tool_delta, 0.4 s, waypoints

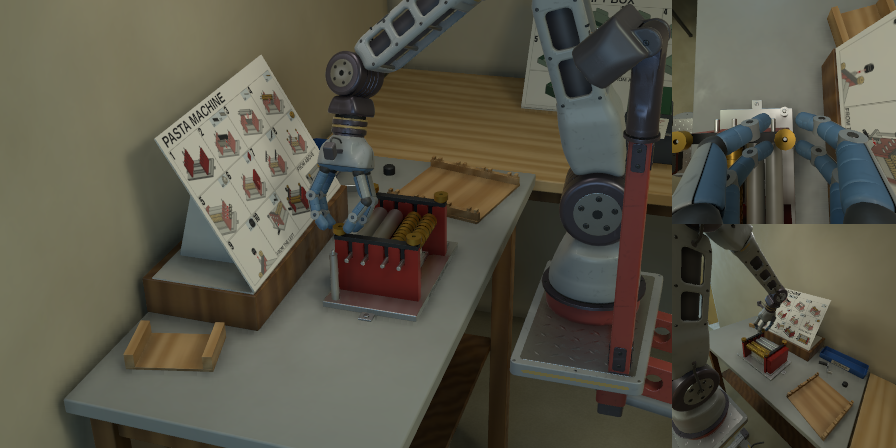R -32 832 1595, -14 92 -37, -93 0 36, 27, tips 18 -22 147, 18 21 146, -18 21 147, -18 -21 147. Base. Camera 976, -2 46 89, 100 5 0

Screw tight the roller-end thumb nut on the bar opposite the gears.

R510500510500467500499t500500500i500500500m500500500r500500500 B500500500
